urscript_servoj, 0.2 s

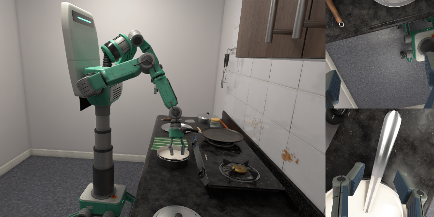R joints 119 -17 -20 95 2 -21 78, 554 -395 111, 12 -41 -90, -96 -28 0, 47. L joints 156 -16 -35 130 39 -45 -58, 344 414 297, 0 0 -100, 0 -100 0, 111. Torso joints 424. Base. Camera 536 -1476 612, -6 97 -23, 100 8 5
servoj([2.0746, -0.2896, -0.3531, 1.6628, 0.0273, -0.3586, 1.3609]) # right
rq_move(152) # right
servoj([2.7162, -0.2751, -0.6103, 2.2650, 0.6729, -0.7777, -1.0158]) # left
rq_move(11) # left
set_torso([0.424])
set_base([0.000, 0.000, 0.0000])

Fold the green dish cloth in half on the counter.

servoj([2.1861, -0.3061, -0.2844, 1.7589, 0.0024, -0.3586, 1.2972]) # right
servoj([2.7034, -0.2659, -0.4517, 2.2242, 0.6481, -0.7208, -0.8454]) # left
rq_move(53) # left
set_base([0.000, 0.000, 0.0005])
